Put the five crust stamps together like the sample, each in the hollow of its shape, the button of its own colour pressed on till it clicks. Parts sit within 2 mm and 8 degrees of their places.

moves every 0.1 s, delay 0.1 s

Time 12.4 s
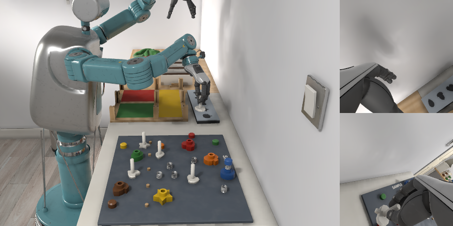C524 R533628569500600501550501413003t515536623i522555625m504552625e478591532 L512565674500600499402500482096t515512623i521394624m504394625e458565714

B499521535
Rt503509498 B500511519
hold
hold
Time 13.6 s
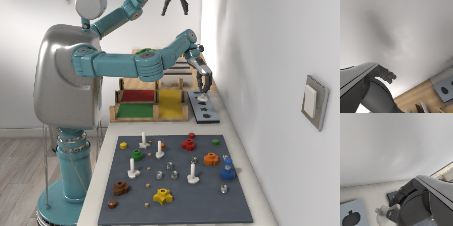C524 R536628585500600502556501417003t516536623i522556625m504552625e483591545 L508565688500600499403500475096t515512623i521394624m504394625e450565725

Ri498489496
R500501501500501500500t502511497
R501502502500503500500e501495503
R501503503500505500500t502512496
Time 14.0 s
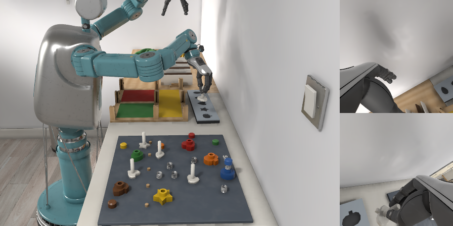C524 R536629585500600502554501416003t516536624i521556625m504552625e483591546 L508565688500600499403500475096t515512623i521394624m504394625e450565725

R502504504500508499500e504493509
R503507505500511499500t502510497i500490496e506493513
R505508506500513499500t502509497m500500501e507492516
R505509507500514500500e508494519
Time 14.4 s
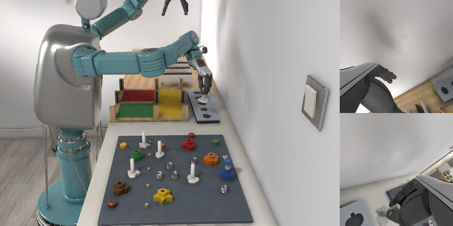C524 R537632587501600501542501409003t516536624i521556625m504552625e485588550 L508565688500600499403500475096t515512623i521394624m504394625e450565725

R505509507499515499500e508495520
R504510508499516499500t502510497i499489496m500499499e507496521
R504510508500516499500t502512496
R504511508500516499500t502513496i499488495m500499499e506499521
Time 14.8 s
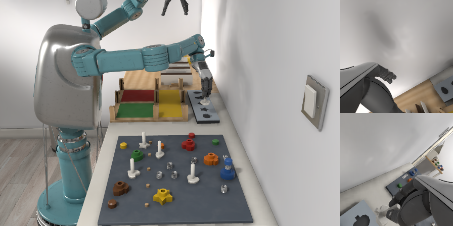C524 R539635590502600500520500402002t516536624i522555625m504552625e488587559 L508565688501600499403500475096t515512623i521394624m504394625e450564725

R504513507500515500500t502514495
R505512508499515500500i498487494m500498499e506501522
R504513508499514500500i498487495
R505514507500510499500e504501519
